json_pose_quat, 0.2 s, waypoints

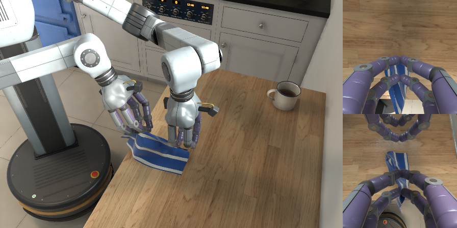R 630 342 1057, 34 35 -87, 72 -70 0, 0, tips 22 -5 177, 22 8 178, -22 11 177, -22 -7 176. L 729 444 1049, 7 7 -99, 72 -70 0, 0, tips 23 8 175, 22 -9 176, -22 -8 175, -22 8 175. Camera 1226 172 1757, -63 28 -73, 41 91 0
{"right": {"position": [0.630, 0.342, 1.057], "rotation": [0.097, -0.891, -0.376, -0.234], "gripper": 0.000, "thumb": [0.022, -0.005, 0.177], "index": [0.022, 0.008, 0.178], "middle": [-0.022, 0.011, 0.177], "ring": [-0.022, -0.007, 0.176]}, "left": {"position": [0.729, 0.444, 1.049], "rotation": [0.019, -0.920, -0.389, -0.048], "gripper": 0.000, "thumb": [0.023, 0.008, 0.175], "index": [0.022, -0.009, 0.176], "middle": [-0.022, -0.008, 0.175], "ring": [-0.022, 0.008, 0.175]}}

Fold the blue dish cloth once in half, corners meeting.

{"right": {"position": [0.630, 0.343, 1.057], "thumb": [0.022, 0.023, 0.161], "index": [0.022, -0.033, 0.152], "middle": [-0.022, -0.027, 0.155], "ring": [-0.022, 0.029, 0.154]}, "left": {"position": [0.728, 0.455, 1.043], "rotation": [0.016, -0.914, -0.403, -0.041], "gripper": 0.003, "thumb": [0.023, 0.017, 0.175], "index": [0.022, -0.017, 0.176], "middle": [-0.022, -0.015, 0.175], "ring": [-0.022, 0.016, 0.175]}}
